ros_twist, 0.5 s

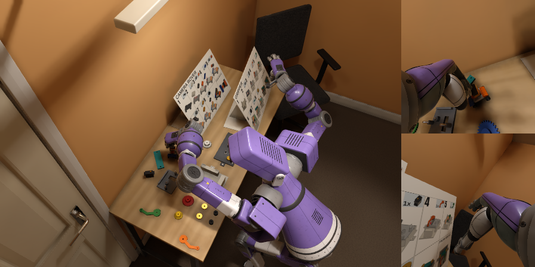R 447 -600 239, 42 -49 -77, 50 -58 64, 96, tips 15 -12 123, 21 106 124, 4 106 125, -13 107 122. L 653 37 82, 5 3 -100, -88 -48 -6, 0, tips 22 -44 81, 16 -55 126, 6 -44 74, -10 -41 66. Base. Camera -19 699 1495, 34 -47 -82, -82 -57 -2

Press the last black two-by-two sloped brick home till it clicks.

right_twist: {linear: {x: 0.000, y: 0.000, z: 0.000}, angular: {x: 0.00, y: 0.00, z: 0.00}}
right_gripper: {position: 0.096}
right_thumb: {thumb_x: 0.000, thumb_y: 0.000, thumb_z: 0.000}
right_index: {index_x: 0.000, index_y: 0.000, index_z: 0.000}
right_middle: {middle_x: 0.000, middle_y: 0.000, middle_z: 0.000}
right_ring: {ring_x: 0.000, ring_y: 0.000, ring_z: 0.000}
left_twist: {linear: {x: -0.012, y: 0.023, z: 0.008}, angular: {x: 0.00, y: 0.00, z: 0.00}}
left_gripper: {position: 0.000}
left_thumb: {thumb_x: 0.000, thumb_y: 0.000, thumb_z: 0.000}
left_index: {index_x: 0.002, index_y: 0.012, index_z: -0.002}
left_middle: {middle_x: 0.000, middle_y: 0.000, middle_z: 0.000}
left_ring: {ring_x: 0.000, ring_y: 0.000, ring_z: 0.000}
cmd_vel: {linear: {x: 0.000, y: 0.000}, angular: {z: 0.000}}
